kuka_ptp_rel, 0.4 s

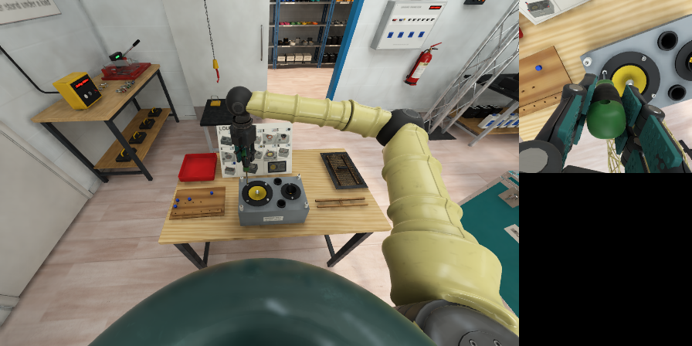R joints 90 31 96 112 -88 -96 119, 645 4 314, -1 -1 -100, -61 -79 1, 30. Torso joints 766. Base. Head -5 48. Camera 128 -8 793, 67 -6 -74, -9 -100 0

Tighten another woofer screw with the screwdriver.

PTP_REL {A1 0.31, A2 0.06, A3 -0.56, A4 0.33, A5 0.06, A6 0.04, A7 40.08}
GRIP(0.0)
SET_torso({t1 1.9})
